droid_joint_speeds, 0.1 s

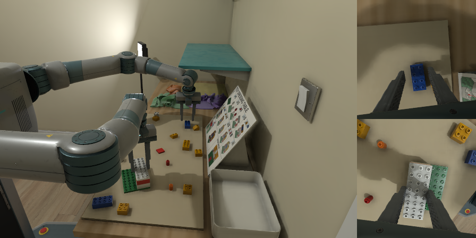R joints 91 12 -94 104 -90 86 -16, 520 42 847, 0 0 -100, -95 -30 -1, 47. L joints 95 45 -106 67 -95 85 -68, 719 498 836, 0 25 -97, 100 -1 0, 52. Torso joints 608. Base. Camera 658 -642 1384, 1 90 -44, 100 0 2

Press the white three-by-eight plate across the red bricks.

[0.05, 0.01, 0.04, 0.03, 0.05, 0.04, 0.02, 0.71, -0.10, 0.00, 0.00, 0.03, -0.04, -0.10, 0.06, 0.60, 0.001, 0.000, 0.000, 0.00]
